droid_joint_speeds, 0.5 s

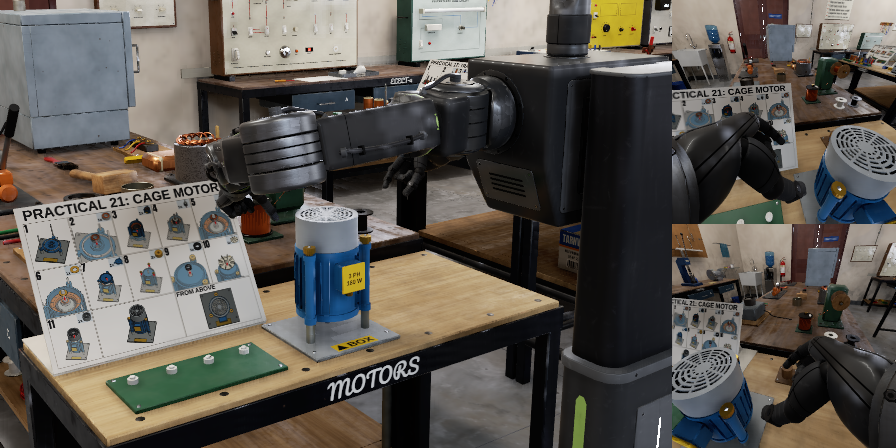R joints 69 39 -84 135 27 -70 119, 424 28 1028, 5 64 -77, 100 -7 0, 37, tips 12 6 104, 12 73 105, 6 37 62, -9 34 55, -18 33 49. L joints 93 102 -106 123 102 -28 30, 423 328 1026, 8 -64 -76, -99 -13 0, 37, tips 11 -6 104, 12 -73 105, 5 -37 62, -9 -35 53, -18 -33 49. Torso joints 763. Base. Camera -845 1056 1412, 79 -55 -27, -57 -82 -1

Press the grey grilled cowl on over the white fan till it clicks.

[-0.03, 0.23, 0.10, 0.20, 0.03, -0.06, 0.07, 0.54, 0.000, 0.000, 0.000, 0.000, 0.000, 0.000, 0.000, 0.000, 0.000, 0.000, 0.000, 0.002, 0.000, 0.000, 0.000, 0.05, 0.12, 0.09, -0.13, 0.27, -0.18, -0.24, 0.54, 0.002, 0.000, 0.000, 0.002, 0.000, 0.000, 0.000, 0.000, 0.002, 0.000, 0.002, 0.005, -0.001, 0.000, 0.002, 0.000, 0.000, 0.000, 0.000]
